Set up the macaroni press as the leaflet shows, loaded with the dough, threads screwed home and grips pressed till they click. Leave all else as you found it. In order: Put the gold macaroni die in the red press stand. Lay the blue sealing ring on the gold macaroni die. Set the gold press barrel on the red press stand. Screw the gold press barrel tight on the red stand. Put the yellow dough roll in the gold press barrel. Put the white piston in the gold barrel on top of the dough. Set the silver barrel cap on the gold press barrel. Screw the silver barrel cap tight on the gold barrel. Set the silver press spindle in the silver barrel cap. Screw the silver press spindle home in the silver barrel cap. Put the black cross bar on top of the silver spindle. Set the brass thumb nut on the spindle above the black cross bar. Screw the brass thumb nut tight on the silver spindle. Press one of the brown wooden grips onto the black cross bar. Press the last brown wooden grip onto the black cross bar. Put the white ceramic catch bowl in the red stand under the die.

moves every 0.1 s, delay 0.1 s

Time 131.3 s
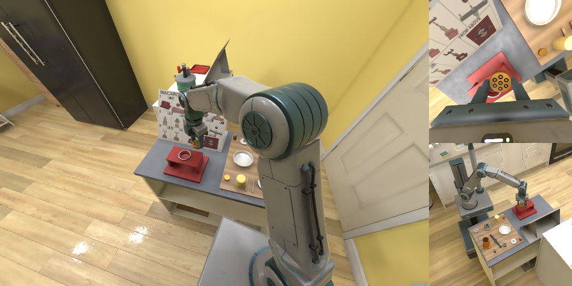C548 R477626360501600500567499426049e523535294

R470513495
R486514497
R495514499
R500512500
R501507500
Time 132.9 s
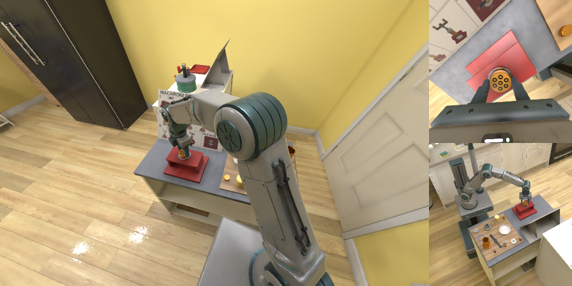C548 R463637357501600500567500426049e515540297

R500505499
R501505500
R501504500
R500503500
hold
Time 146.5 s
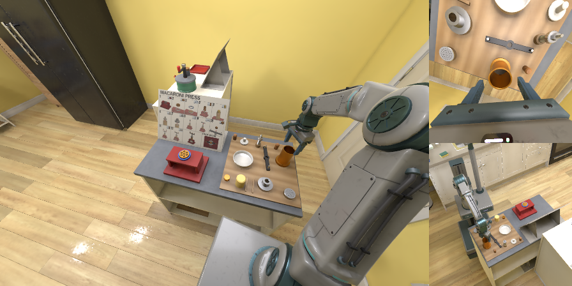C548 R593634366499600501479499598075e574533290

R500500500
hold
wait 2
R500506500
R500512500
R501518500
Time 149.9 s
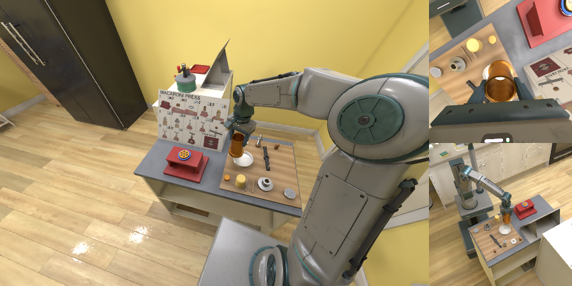C548 R521620361500600499418500558059e554527285

R432486498500477501500
R432487497500477501500
R433488496501478501500
R435488496501478501500
R439490495500481500500
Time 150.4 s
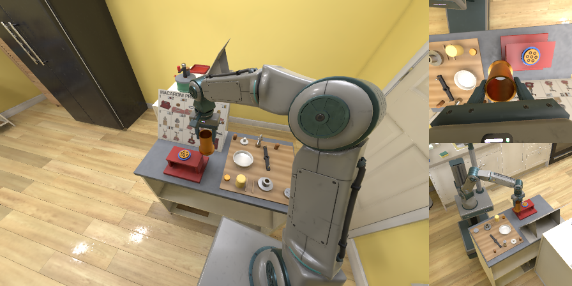C548 R486614359500600500402500520059e544532294

R442492495500485500500
R454498496500491501500
R469503498500496501500
R487509500
R496513501500499500500
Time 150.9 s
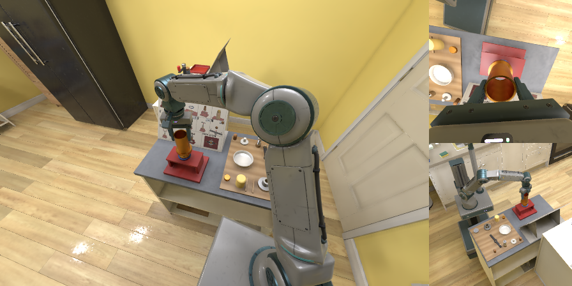C548 R461613357500600499400500500059e532539303

R501511500
R501506499
R501502499
R501500500
hold
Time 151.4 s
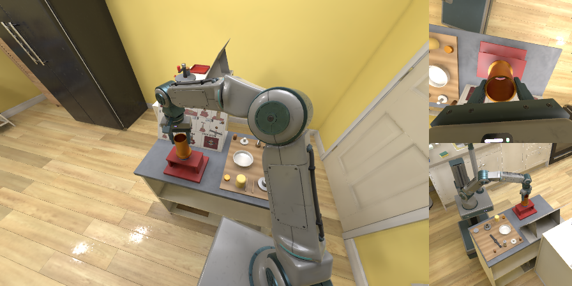C548 R461619357500600499400500500059e531541305

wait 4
R500497499
hold
R501497499
hold
hold
R500498499
R499500500
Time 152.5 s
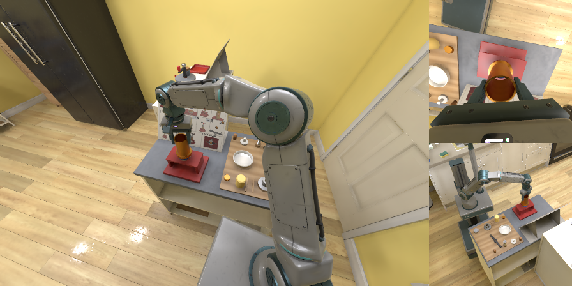C548 R461619357500600499400500500059e531541305

R498502500
R499503500
R500503499
R501503499
R501504500
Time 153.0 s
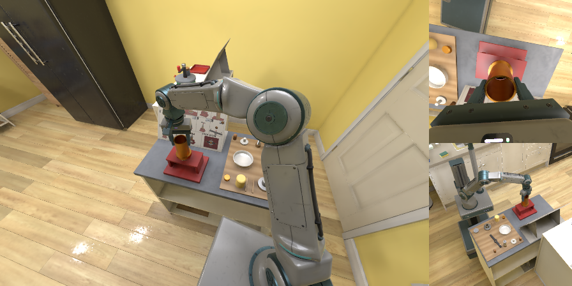C548 R461621357500600499400500500059e530541306

R501504500
R500502499
R500500499
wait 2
R500500499500523500500
R500500499500547500500
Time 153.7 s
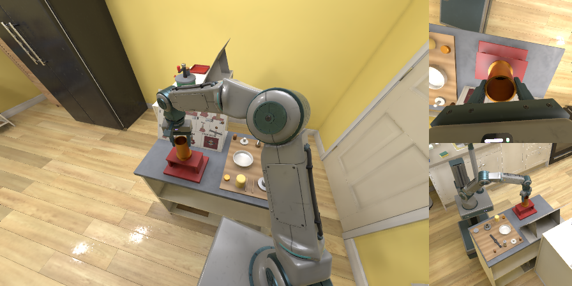C548 R461623358499600499400499500059e530542306

R500500499500557500500
R499500499500557500500
R499500499500557499500
R499500499500557499500
R499500499500558499500
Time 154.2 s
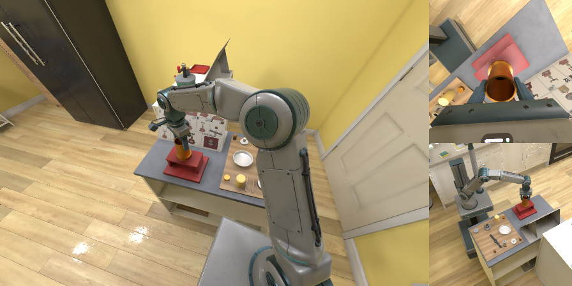C548 R461623359499600500442499581059e526539301

R499500500500558499500
R499500500500557499500
R498500500500557500500
R498500500500557500500
R498500500500557500500
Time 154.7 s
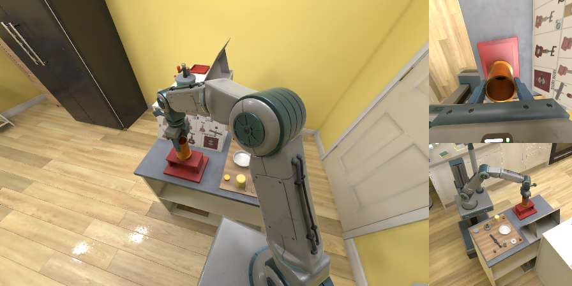C548 R463623359500600501542499591059e521538297

R498500500500557500500
R498500501500558500500
R499500501500558500500
R499500501500557500500
R499500501500557500500
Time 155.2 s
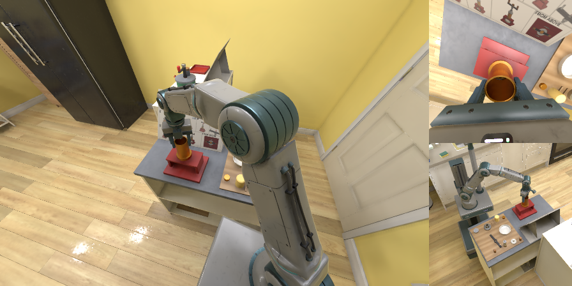C548 R464623358501600501600499509059e516537293

R499500501500557500500e486501492
R499500501500557500500
R499500501500558500500
R499500501500558500500
R500500500500553500500
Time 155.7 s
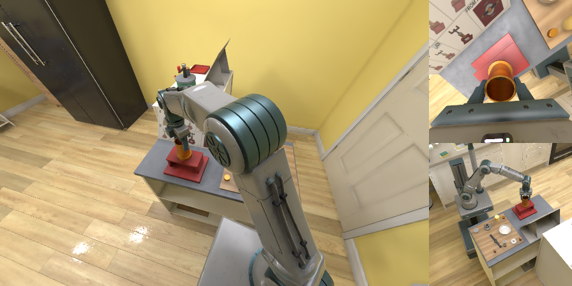C548 R463623356501600500558499418059e510537289

R500500500500534500500
hold
R500500500500502500500
hold
R500498500
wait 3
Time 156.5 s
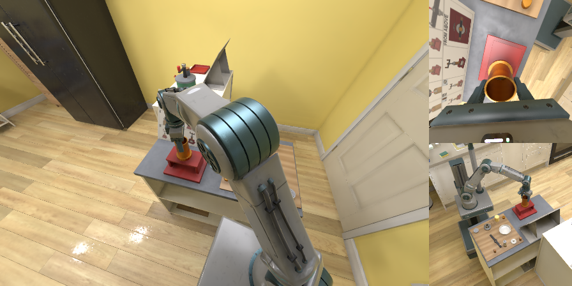C548 R462623356500600499510499401059e508538287

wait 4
R500498500500500500514
R500500500500500500512
hold
hold
hold
R501501499500486500500
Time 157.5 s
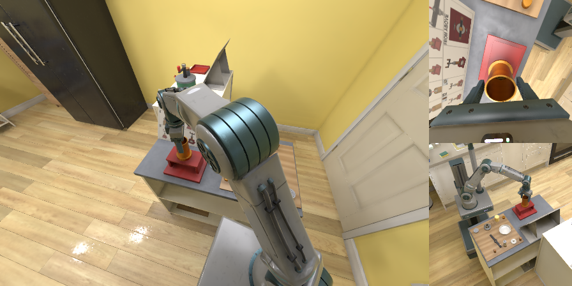C548 R462623356500600499510499401071e508538287

R501502500500463500500
R501502500500448500500
R500500500500444500500
R500499500500444500500
R500499500500443500500
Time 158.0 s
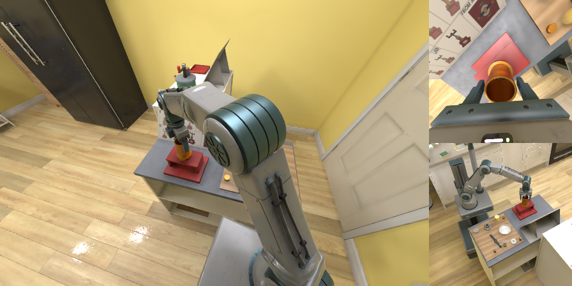C548 R463624356501600500568499427071e511537289

R500500500499443500500
R500500499499443500500
R500500500500443500500
R500500499500443500500
R500500500500444500500
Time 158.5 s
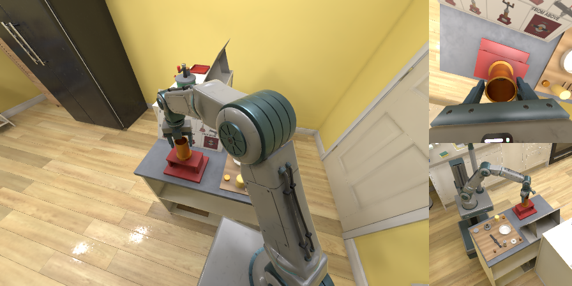C548 R463624358501600500598499522071e516537293

R500500500500444500500
R500500500500443500500
R500500499500443500500
R500500500500443500500
R501500500499443500500
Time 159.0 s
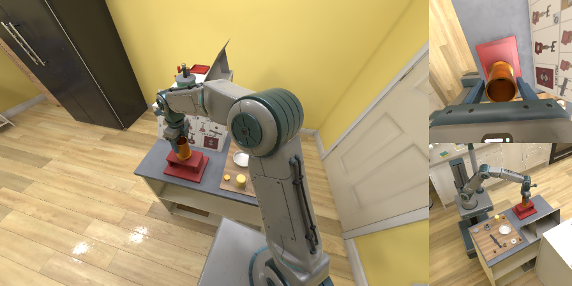C548 R462624359500600501531499595071e521538298

R501500501499444500500
R500500501500444500500
R500500500500443501500
R500500499500443500500
R501499499500443500500e508503506
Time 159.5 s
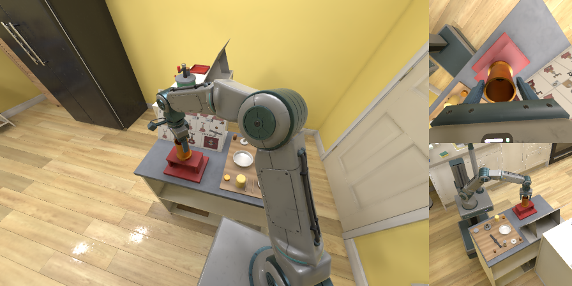C548 R461624359499600500434500575071e526540303

R500499499500444500500
R500500499500456501500
R501500500500476501460
R501500500500491500460
R500500500500497500460
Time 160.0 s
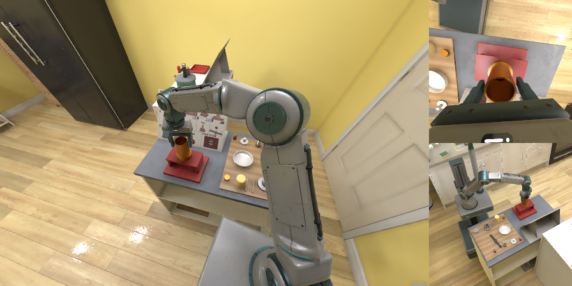C548 R461623357499600499400499503058e530542306

R500500500500514500490
R500500500500537500490
R500500500500552500490
R500500500500557499500
R500500500500558499500
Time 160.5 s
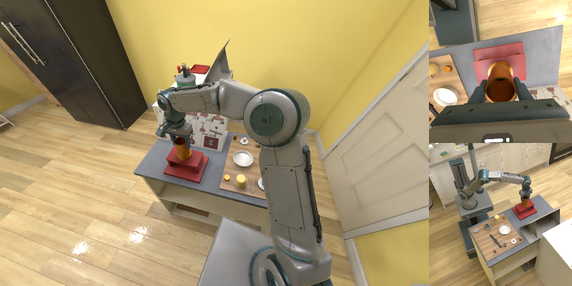C548 R461624358499600500410499543058e528540304

R500500500500557499500
R500500500500557499500
R500500500500557499500
R500500499500557499500
R500500499500557499500
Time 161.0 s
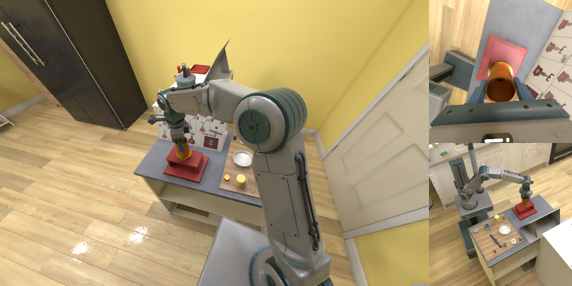C548 R462624359499600501493499600058e523538299

R500500499499557500500
R500500499499558500500
R500500499499558500500
R500500499499557500500
R500500498499557500500
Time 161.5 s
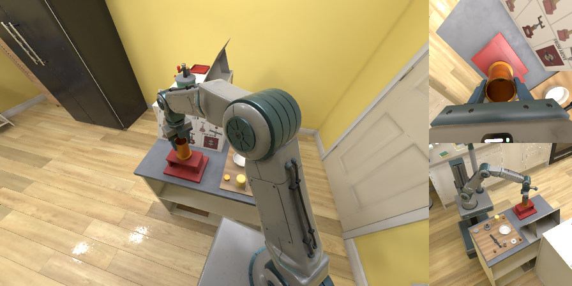C548 R463624358500600501583499556058e518537295

R500500498499557500500
R500500498499557500500
R500500498499557500500
R499500498500557500500
R499500498500557500500
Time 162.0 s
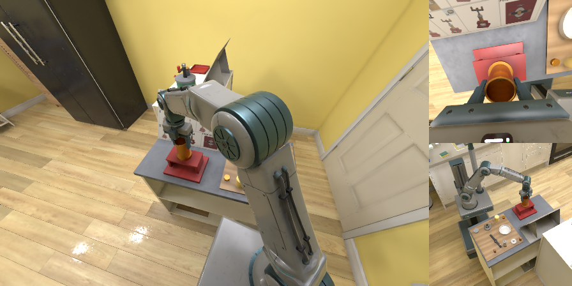C548 R464624357501600500590499457058e513537291

R499500499500558500500
R499500499500558500500
R499500499500557500500
R499500499500556500500
R499500499500543500500e489502493
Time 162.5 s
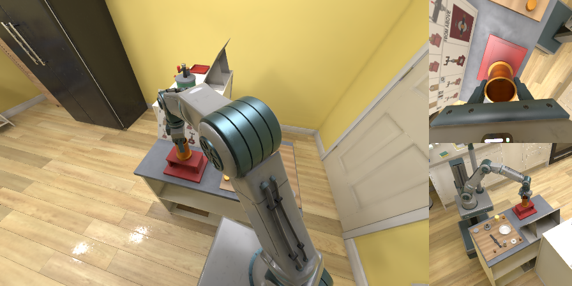C548 R463624356501600499507499400058e508538287

R499500500500521500500
hold
hold
R499500500500499500514
R499500500500499500513
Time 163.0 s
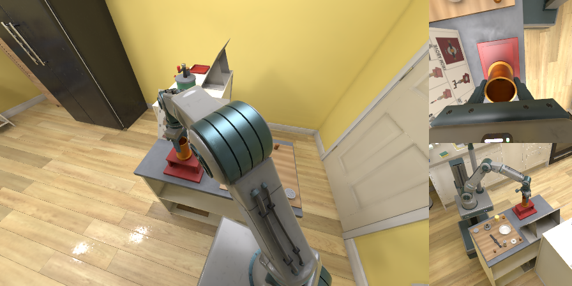C548 R462624356500600499468499405058e505538285

hold
hold
R500500500500495500500
R500500500500475500500
R500499500500454500500
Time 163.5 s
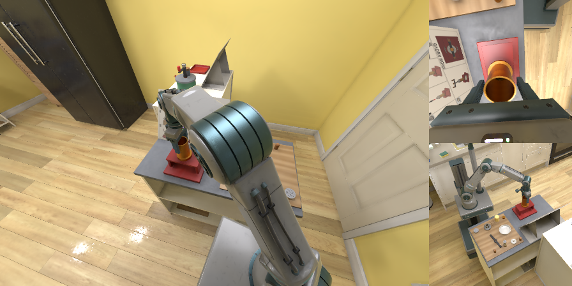C548 R462624356500600499471499404071e505538286

R501499499500445500500
R500500499500443500500
R500500500500443500500
R500499500500443500500
R501499500499443500500
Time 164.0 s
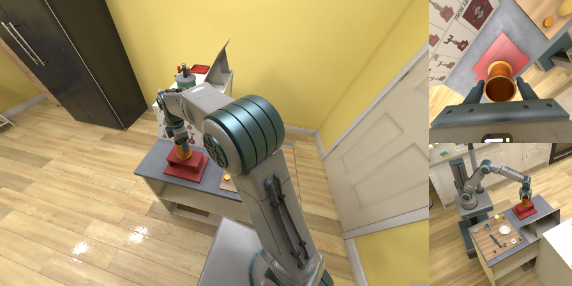C548 R463624356501600500560499420071e510537289

R501500500499443500500
R500501500500444500500
R500500500500444501500
R500499500500443500500
R501500500500443500500
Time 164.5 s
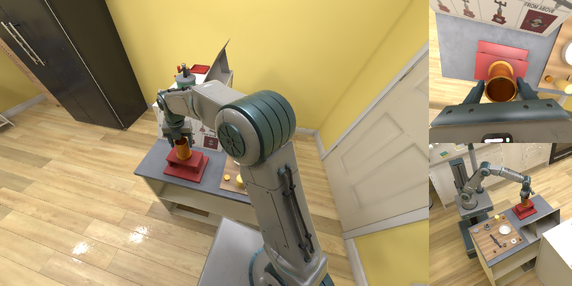C548 R464624357501600500599499511071e516537293

R500500500500443500500
R501500500500444500500
R500500501500444500500
R500500500499443500500
R500500500500443500500
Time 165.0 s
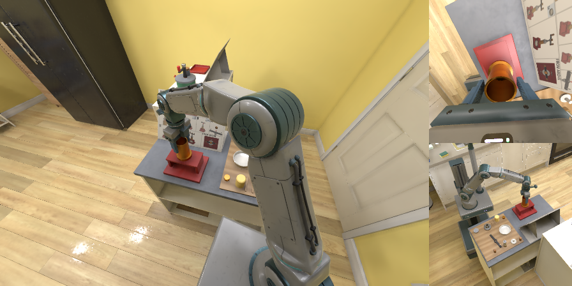C548 R463624359500600501542499591071e521538297

R500500500500443500500
R500500499500443500500e507502506
R501500500500444500500
R500500500500444500500
R500500500500448500500
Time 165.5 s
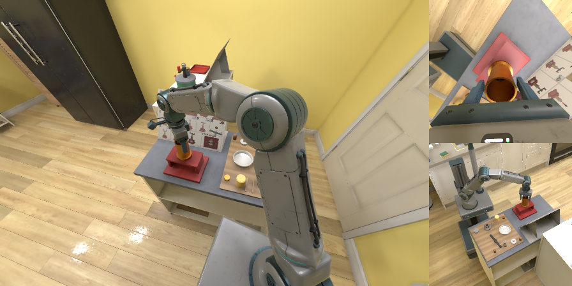C548 R461624358500600500443500582071e525539301

R500500500500465500500
R501499499500484500460
R500499499500495500460
R500500500500504500460
R500500500500525500490
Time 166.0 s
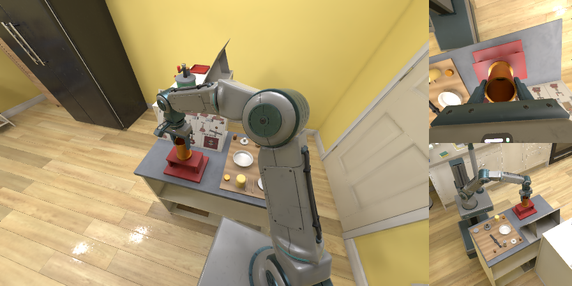C548 R461624358500600500409500541058e528541304

R500500500500546500490
R500500500500556500490
R500501500500557500500
R501501500500557500500
R501501499500558500500
